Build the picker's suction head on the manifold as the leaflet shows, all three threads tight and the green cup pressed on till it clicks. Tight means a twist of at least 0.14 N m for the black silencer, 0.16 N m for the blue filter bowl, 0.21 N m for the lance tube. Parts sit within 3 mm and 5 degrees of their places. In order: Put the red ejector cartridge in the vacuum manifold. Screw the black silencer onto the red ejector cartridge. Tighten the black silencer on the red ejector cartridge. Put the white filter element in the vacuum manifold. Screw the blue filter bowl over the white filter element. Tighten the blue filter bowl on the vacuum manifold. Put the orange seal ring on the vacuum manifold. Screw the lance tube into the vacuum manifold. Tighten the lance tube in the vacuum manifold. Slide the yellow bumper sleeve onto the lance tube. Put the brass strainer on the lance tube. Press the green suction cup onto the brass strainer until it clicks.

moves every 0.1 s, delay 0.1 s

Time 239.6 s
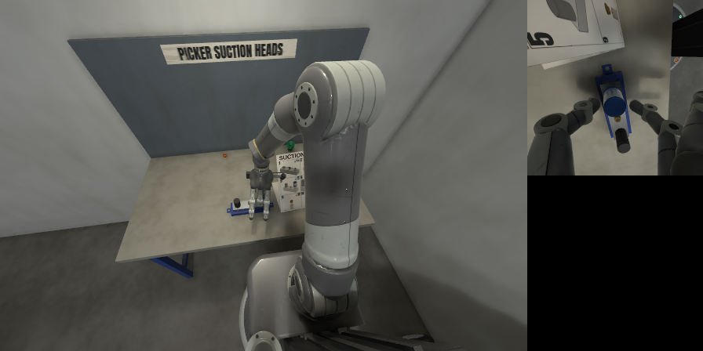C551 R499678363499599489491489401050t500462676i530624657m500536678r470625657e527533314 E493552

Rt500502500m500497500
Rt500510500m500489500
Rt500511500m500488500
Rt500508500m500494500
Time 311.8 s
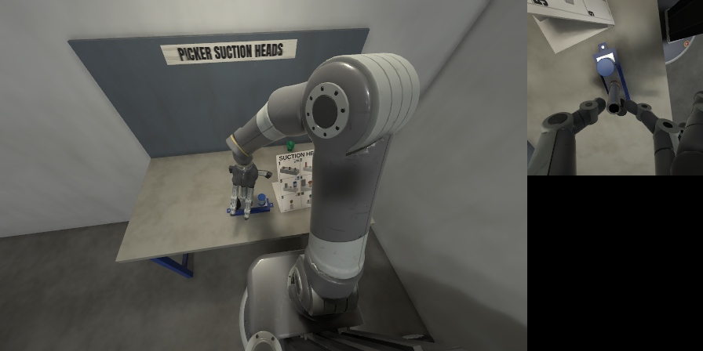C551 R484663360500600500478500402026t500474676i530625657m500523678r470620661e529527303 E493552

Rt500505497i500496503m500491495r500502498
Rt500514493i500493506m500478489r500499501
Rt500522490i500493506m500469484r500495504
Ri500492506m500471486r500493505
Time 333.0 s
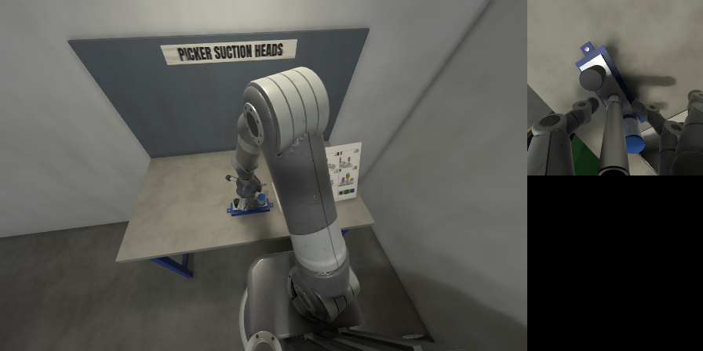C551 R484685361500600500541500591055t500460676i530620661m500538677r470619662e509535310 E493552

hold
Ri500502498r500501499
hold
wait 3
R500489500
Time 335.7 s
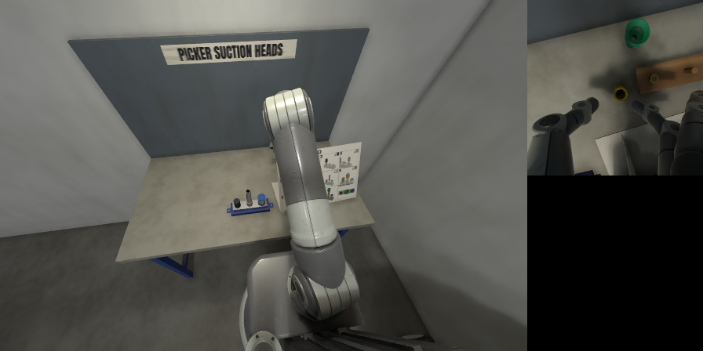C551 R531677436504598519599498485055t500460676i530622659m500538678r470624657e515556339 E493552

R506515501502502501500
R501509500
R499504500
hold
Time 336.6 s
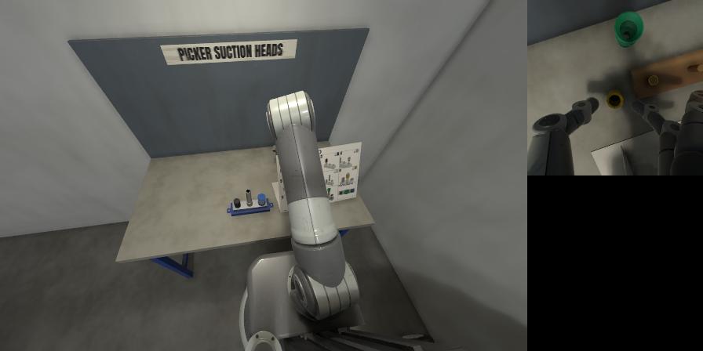C551 R534684437504598521598500481055t500460676i530622659m500538678r470624657e517559342 E493552

R500517499
R501517500
R501514500
R501510500
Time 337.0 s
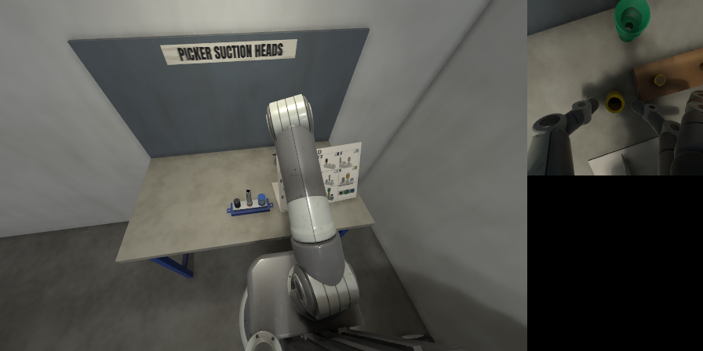C551 R534691436504598521598500481055t500460676i530622659m500538678r470624657e517562345 E493552

R500507499
R500504500
R500502500
hold
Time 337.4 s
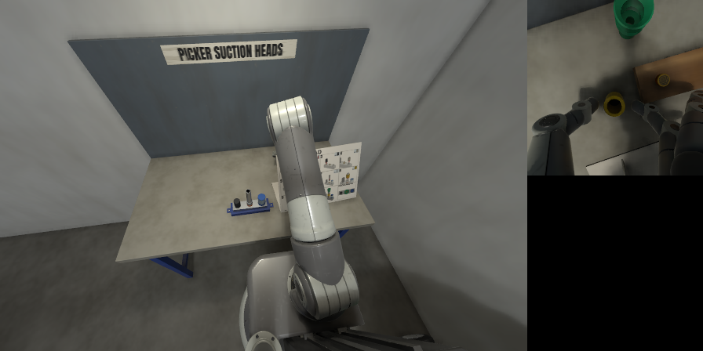C551 R534693436504598521598500481055t500460676i530622659m500538678r470624657e517564346 E493552

hold
Rt500505501m500495500
hold
Rt500505500m500495500
Rt500506500m500495500
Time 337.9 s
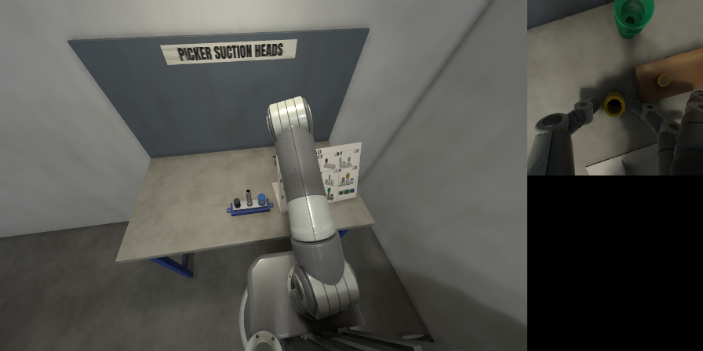C551 R534694436504598521598500481049t500462676i530622659m500535678r470624657e517564346 E493552

Rt500506500m500495500
Rt500506500m500495500
Rt500506500m500495500
Rt500506500m500495500
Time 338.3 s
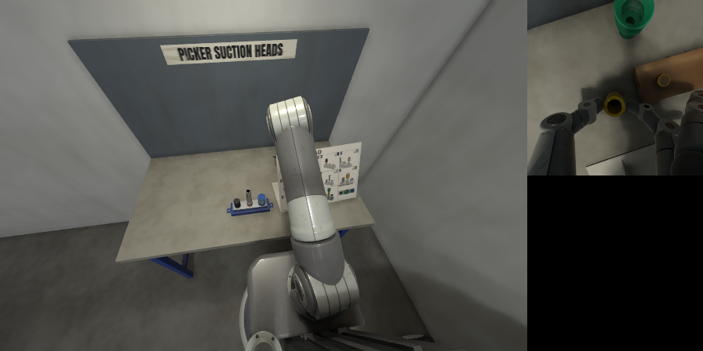C551 R534693436504598521598500481036t500469676i530622659m500529678r470624657e517564346 E493552

Rt500506500m500495500
Rt500502499i500502498m500497499
Rt500504498i500500499m500492497r500497503
Rt500507497i500496503m500487495r500494505
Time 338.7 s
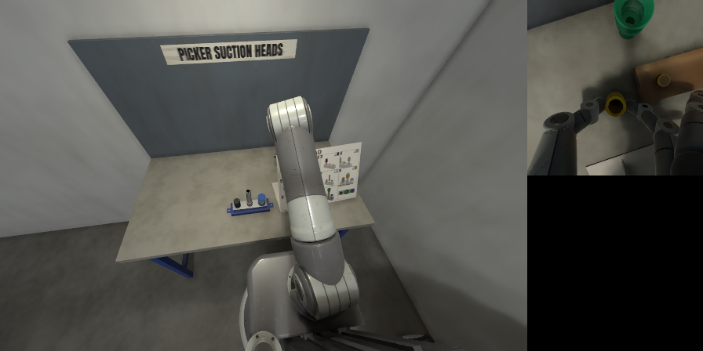C551 R534693436504598521598500481032t500472676i530622660m500527679r470624657e517564346 E493552

R500499500i500493506r500493506
R500497500t500508498i500494505r500492506
R500494500i500495503m500488497r500492506
R500492500i500495503r500492506
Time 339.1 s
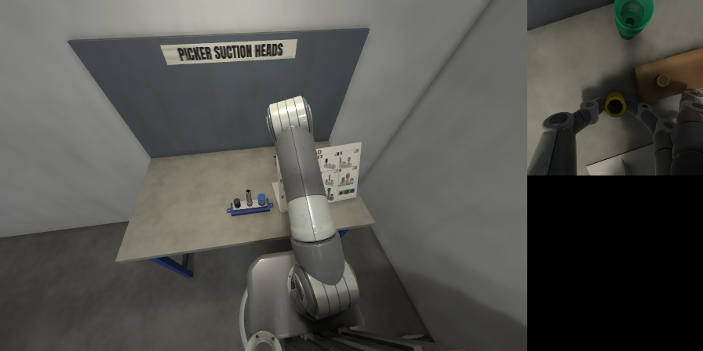C551 R534693436504598521598500481030t500472676i530613667m500526678r470616664e517563346 E493552

R500492500i500497502r500492505
R500494500r500492505
R501496500r500492505
R501497500r500492505
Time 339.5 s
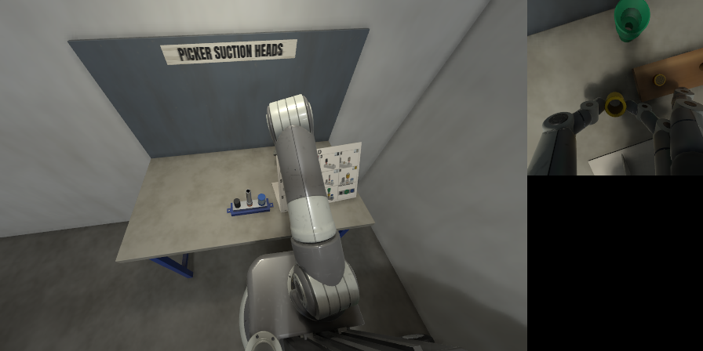C551 R534690436504598521598500481030t500473676i530605672m500526678r470606670e517562345 E493552

Ri500503498r500492504
R500499500r500493503
hold
Rr500497502
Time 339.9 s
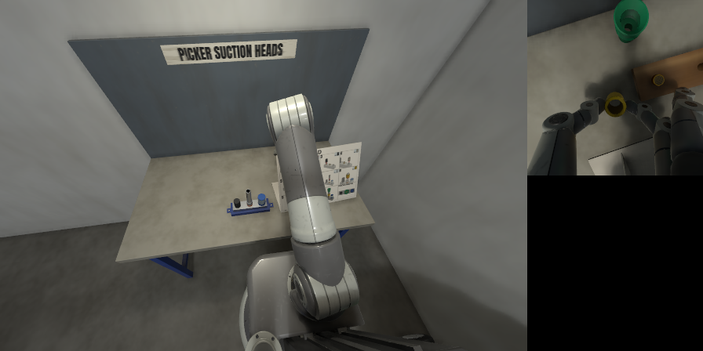C551 R534689436504598521598500481030t500473676i530605672m500526678r470597675e517561344 E493552

hold
R498494499
R494484499499497500500
R486473496498493499500
R476468491498487498500
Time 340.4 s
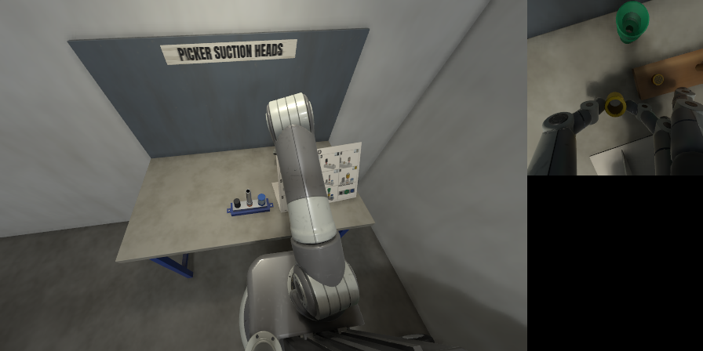C551 R534687436504598521598500482030t500473676i530606672m500526678r470595677e517560343 E493552

R465466485497482498500
R458465480496479498500
R454466476495476498500
R452469472495475499500
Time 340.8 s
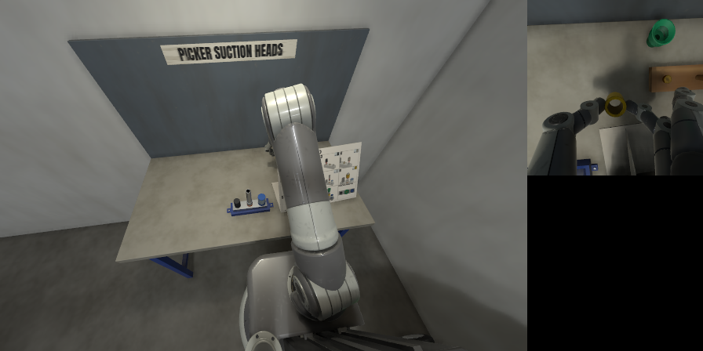C551 R521673431502598518600498504030t500473676i530606672m500526678r470595677e514550334 E493552

R453472469496475499500
R454473466497475499500
R455475462497475500500
R458477458498475501500
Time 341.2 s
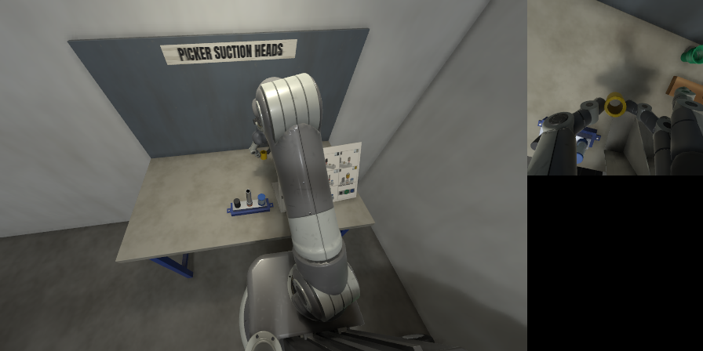C551 R498658416498599513589496545030t500473676i530606672m500526678r470595677e512541322 E493552

R464479453499477502500
R470480448499479503500
R478483444500482503500
R488487442501485503500
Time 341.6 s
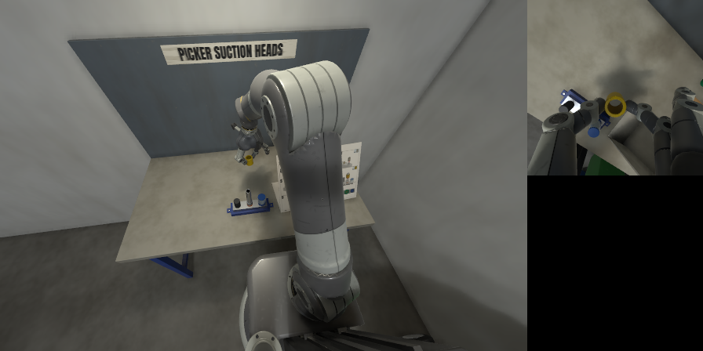C551 R482648396491599511568498574030t500473676i530606672m500526678r470595677e516531307 E493552

R498492443501488504500
R506496448500493504500
R512502457500496503500
R513509467500498503500
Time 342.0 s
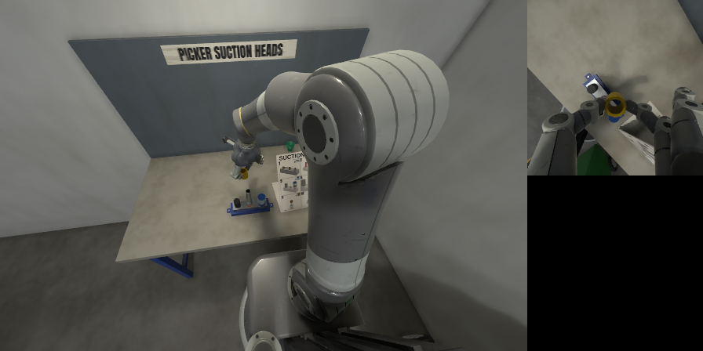C551 R480644371484598511553499585030t500473676i530606672m500526678r470595677e526523288 E493552

R510513479
R506514490
R502512497
R501507499
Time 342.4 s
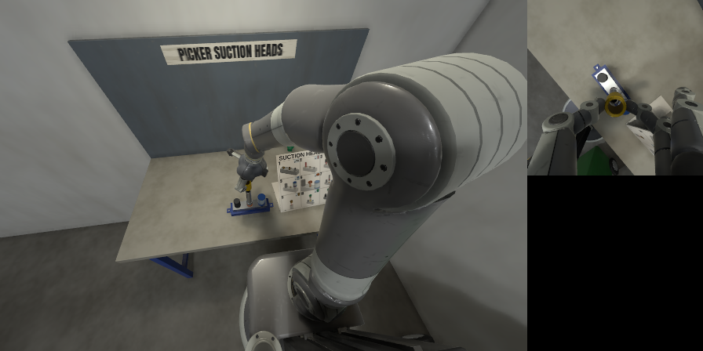C551 R484649361481598512552500586030t500473676i530606672m500526678r470595677e530522282 E493552

hold
hold
hold
R499502500
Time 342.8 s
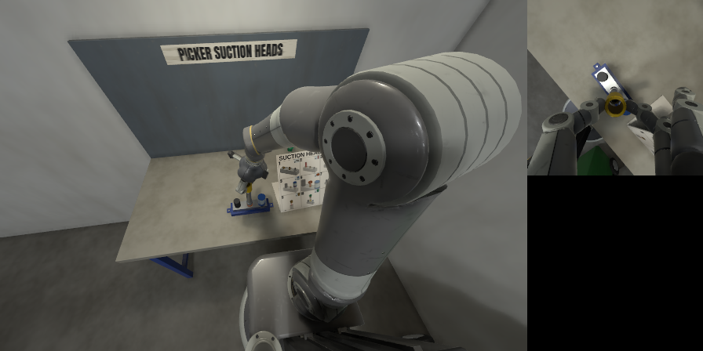C551 R485651361482598511552500585030t500473676i530606672m500526678r470595677e529522282 E493552

R499504499
R500505498
R500505499
R500506500
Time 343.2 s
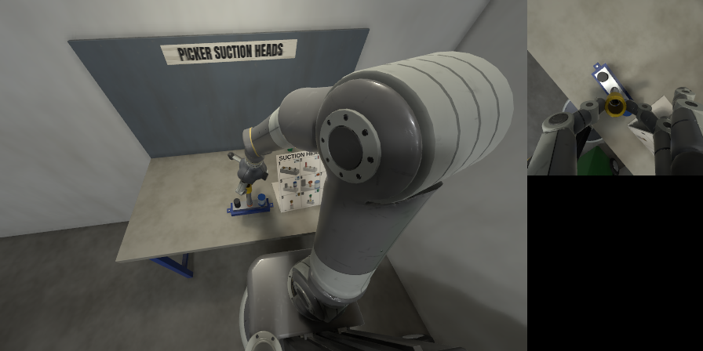C551 R484653360482598511552500585030t500473676i530606672m500526678r470595677e529522283 E493552

R500508500
R500510500
R500512500
R501516500
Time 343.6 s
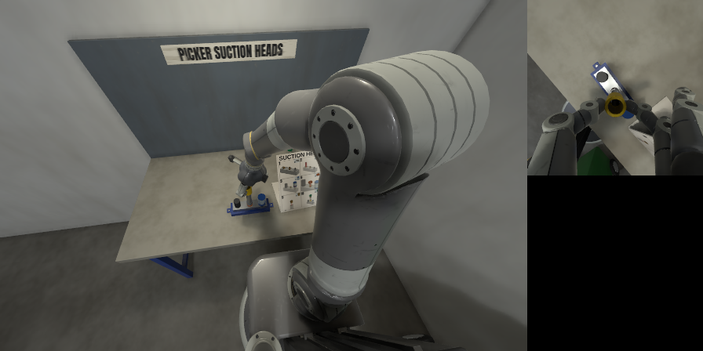C551 R484656360482598511552500585030t500473676i530606672m500526678r470595677e527523285 E493552

R501519500
R500521500
R500522500
R500521500
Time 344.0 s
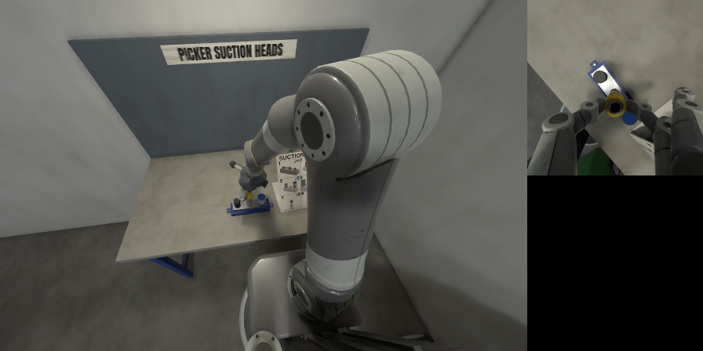C551 R484666360482598511552500585030t500473676i530606672m500526678r470595677e524524291 E493552

R500519500
R500515500
R500512500
R500508500
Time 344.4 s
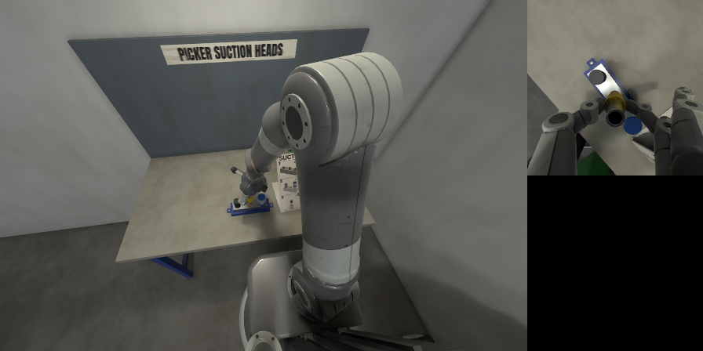C551 R484673360482598511552500585030t500473676i530606672m500526678r470595677e521527298 E493552

R500506500
hold
R500502500
hold
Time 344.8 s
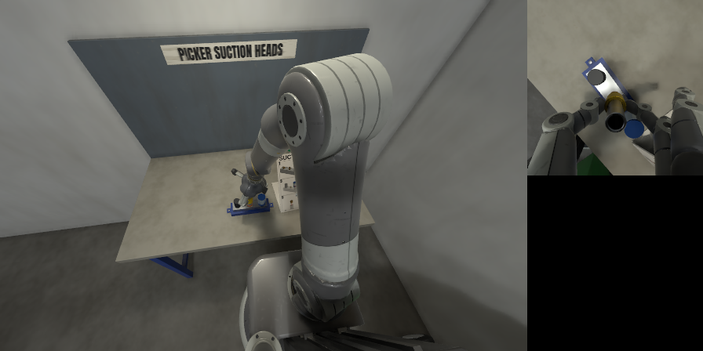C551 R484676360482598511552500585030t500473676i530606672m500526678r470595677e520528300 E493552

hold
Rt500507498i500503498m500489497
Rt500498502i500505496m500499501r500505497
Rt500474507i500510493m500517504r500514492
Rt500451506i500517487m500542506r500519489
Rt500442498m500554501r500520487
Rt500456493i500507494m500542496r500517488
